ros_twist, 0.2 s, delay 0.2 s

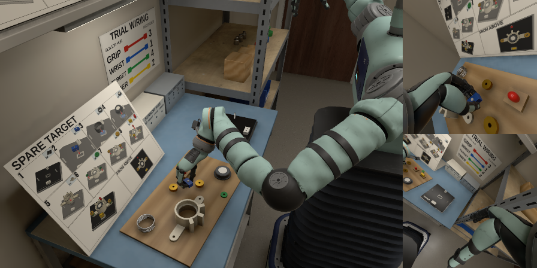R 267 -182 434, -34 7 -94, 92 -19 -34, 81, tips 13 -10 103, 18 89 104, 3 90 105. L 515 311 53, 0 0 -100, -45 -89 0, 12, tips 12 -27 105, 20 -51 106, 6 -53 105. Base. Camera 274 894 712, 26 -75 -61, -95 -32 0

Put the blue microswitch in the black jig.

right_twist: {linear: {x: -0.001, y: -0.002, z: 0.000}, angular: {x: 0.00, y: 0.00, z: 0.00}}
right_gripper: {position: 0.081}
right_thumb: {thumb_x: 0.000, thumb_y: 0.000, thumb_z: 0.000}
right_index: {index_x: 0.000, index_y: 0.000, index_z: 0.000}
right_middle: {middle_x: 0.000, middle_y: 0.000, middle_z: 0.000}
left_twist: {linear: {x: -0.019, y: -0.181, z: 0.036}, angular: {x: 0.01, y: -0.01, z: -0.70}}
left_gripper: {position: 0.000}
left_thumb: {thumb_x: 0.000, thumb_y: 0.000, thumb_z: 0.000}
left_index: {index_x: 0.000, index_y: 0.000, index_z: 0.000}
left_middle: {middle_x: 0.000, middle_y: 0.000, middle_z: 0.000}
cmd_vel: {linear: {x: 0.000, y: 0.000}, angular: {z: 0.00}}
